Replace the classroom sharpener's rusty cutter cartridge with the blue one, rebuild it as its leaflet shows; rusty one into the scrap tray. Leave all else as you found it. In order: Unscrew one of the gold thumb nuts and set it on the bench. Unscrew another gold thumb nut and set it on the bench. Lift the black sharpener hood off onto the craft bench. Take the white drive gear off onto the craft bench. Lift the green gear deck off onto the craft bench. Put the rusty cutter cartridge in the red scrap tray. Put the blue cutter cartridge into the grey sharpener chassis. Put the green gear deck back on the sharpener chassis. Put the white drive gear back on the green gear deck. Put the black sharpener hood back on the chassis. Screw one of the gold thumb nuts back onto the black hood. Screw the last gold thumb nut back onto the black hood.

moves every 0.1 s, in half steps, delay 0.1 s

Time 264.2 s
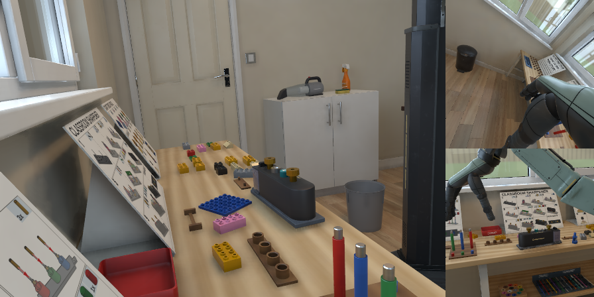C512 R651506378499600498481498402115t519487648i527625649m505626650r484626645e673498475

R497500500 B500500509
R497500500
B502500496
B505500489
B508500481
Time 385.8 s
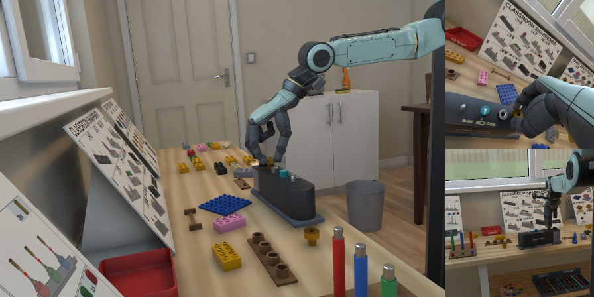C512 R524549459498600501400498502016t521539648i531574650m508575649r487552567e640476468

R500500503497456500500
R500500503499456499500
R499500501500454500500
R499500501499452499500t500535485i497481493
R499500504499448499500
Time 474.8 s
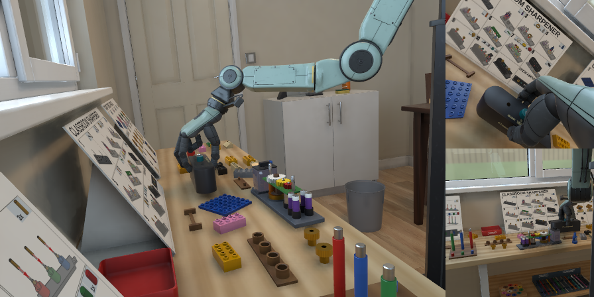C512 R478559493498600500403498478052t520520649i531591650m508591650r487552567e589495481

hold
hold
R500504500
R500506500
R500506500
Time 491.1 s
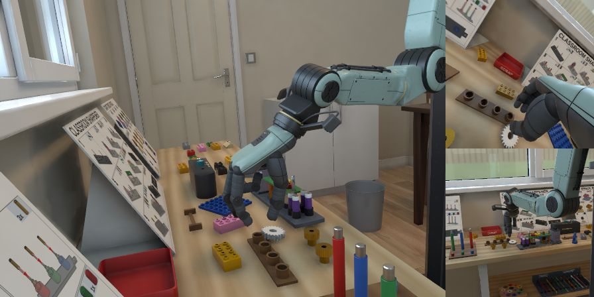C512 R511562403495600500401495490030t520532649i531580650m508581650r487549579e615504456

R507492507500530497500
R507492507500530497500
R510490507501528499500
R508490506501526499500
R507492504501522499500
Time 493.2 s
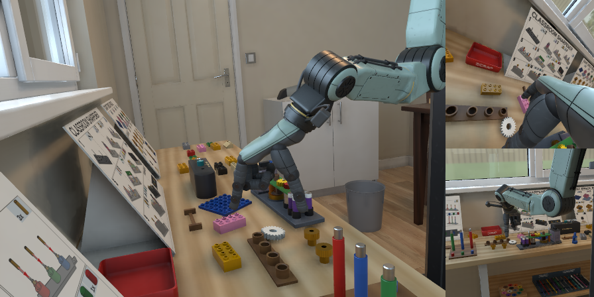C512 R514558406498600502405497530077t520489648i520620650m508552590r487549579e614504452

R504510501500520500500t500511500i500492499
R504512504500526500500t500510500i500491500
R503512503500528500500t500510500i500490500
R503512503501526499500t500509495i500490495
R504512501501526499500t500511488i500490489
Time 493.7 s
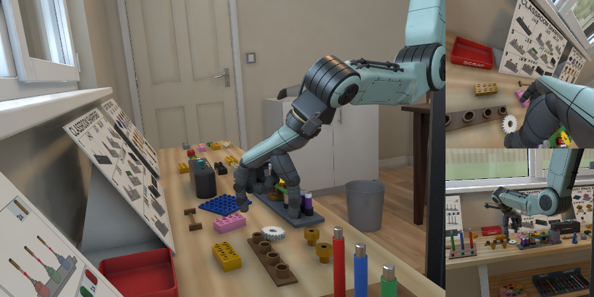C512 R515561407498600502412497548052t520508649i520605650m508552590r487549579e611503449

R504512501500528500500t501509485i501491485
R506512503500528500500i501497492
R504512504500526500500t501504492i501497492
R503508503500520500500t501502496i501498495
R501506501501514499500i501498496
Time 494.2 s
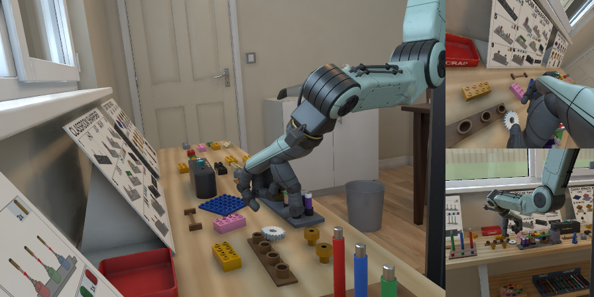C512 R516564408498600502428497569032t521521632i521592634m508552590r487549579e607500445

R500502500t501500499
Rt501500499
Rt500500499
hold
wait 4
R501502501500506500500t499498503i499501503
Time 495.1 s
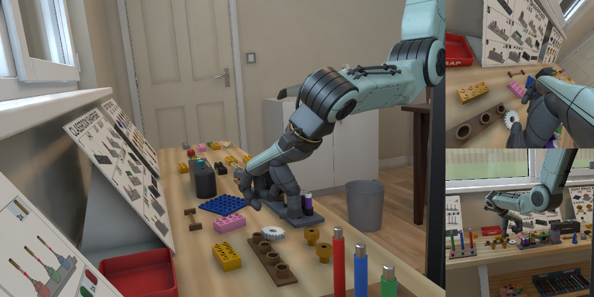C512 R517565408499600503432497573029t522523629i522590630m508552590r487549579e606500443

R503506500500514500500
R503508500500522500500
R501510501500526500500
R501510501500528500500
R501512501500528500500
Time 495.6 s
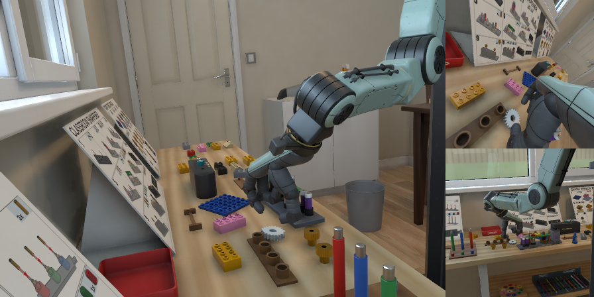C512 R517567408499600503444497583031t521521632i521591633m508552590r487549579e602498440

R500514500500518500500
R501518501499508499500
R501520501
R500520500
R500516500
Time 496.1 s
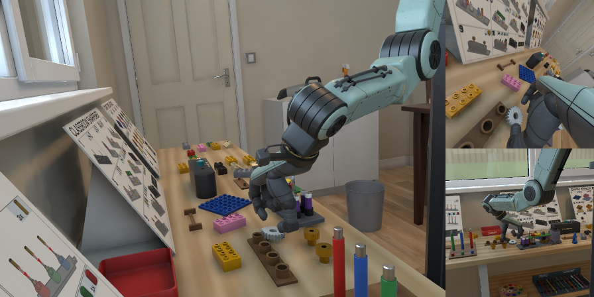C512 R517572408500600502457498590031t521521632i521591633m508552590r487549579e598495437

R500510500
R500504500
R500502500
hold
hold
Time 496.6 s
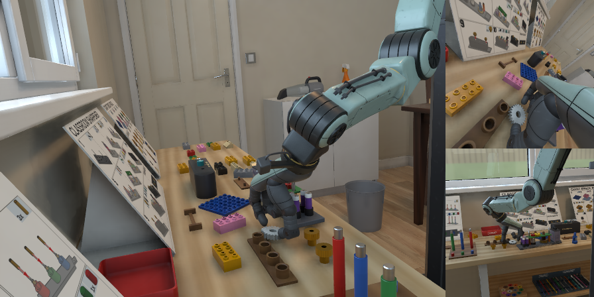C512 R517574408500600502456498590031t521521632i521591633m508552590r487549579e598495437

R500502500
R500506500
R500508500
R500508500
R500508500
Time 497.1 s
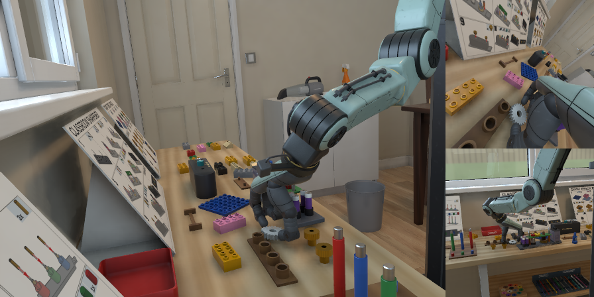C512 R517575408500600502456498590031t521521632i521591633m508552590r487549579e598495436

R500508500
hold
R499504499500500500500i500501500
hold
hold
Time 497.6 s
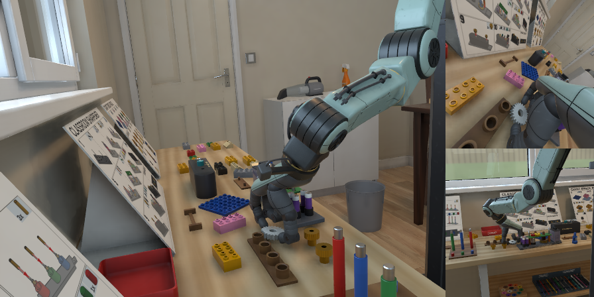C512 R517577409500600503457497590031t521521632i521591633m508552590r487549579e597494436

R500506500t501502497i501499498
Rt501505497i501495498
R500506500
Ri500495500
Rt500499501i500499500
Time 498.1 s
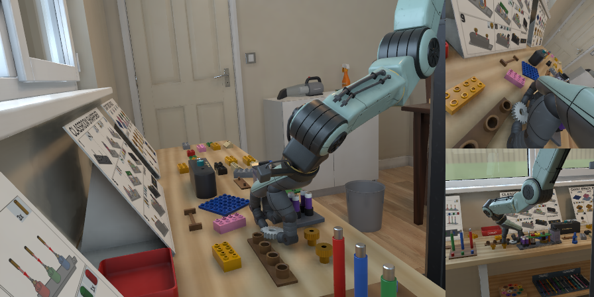C512 R517577408500600503457498590026t522524629i522588630m508552590r487549579e597494436

Rt500501501i500497499m500500497r500500498
Rm500499496r500500496
Rt501504498i501495499m500500496
Rt501504498m500500496r500500497
Rm500500496r500500497
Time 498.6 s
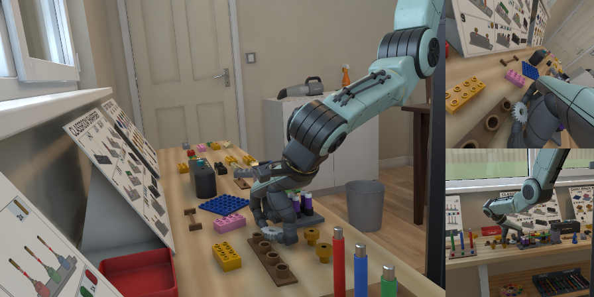C512 R517577408500600502457498590025t522525629i522586630m508552586r487549576e597494436

Rt500503499m500500496r500500497
Rm501500496r500501497
hold
Rm500501498r500501498
hold
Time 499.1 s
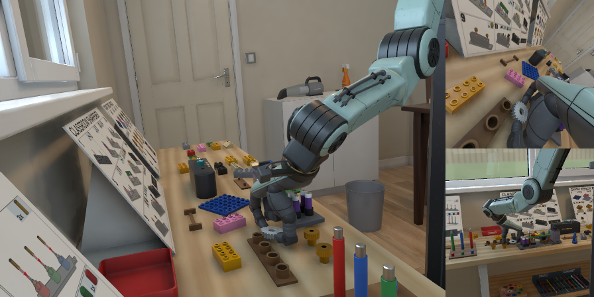C512 R517577408500600502456498590025t522526629i523586630m508552579r487550571e597494436

hold
R500494500
R500488500
R500484500
R500482500
R500484500
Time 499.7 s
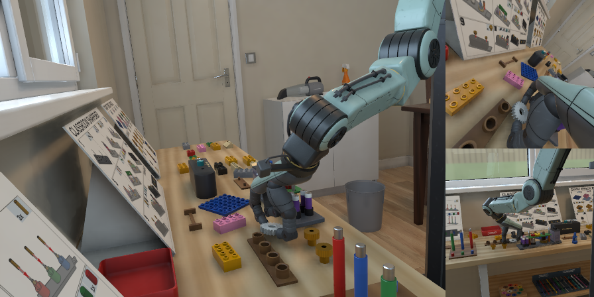C512 R517575408500600502457498590025t522526629i523587630m508553579r487550570e598495436

R499484499
R500484500
R500484500
R500484500
R500484500
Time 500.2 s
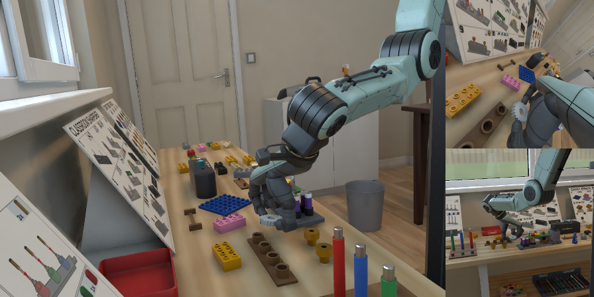C512 R517570408500600502457498590025t522526629i523587630m508553579r487550570e598495437

hold
R500498500
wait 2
R499500499500494500500
R496500496500486500500
R492500494500478500500
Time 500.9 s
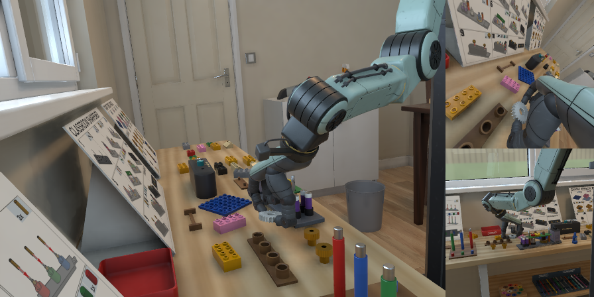C512 R517569408500600502455498589025t522526629i523587630m508553579r487550570e599496438

R489500491500472500500
R487502490500470500500
R489502491500468500500
R489502491499468501500
R489500491499470501500
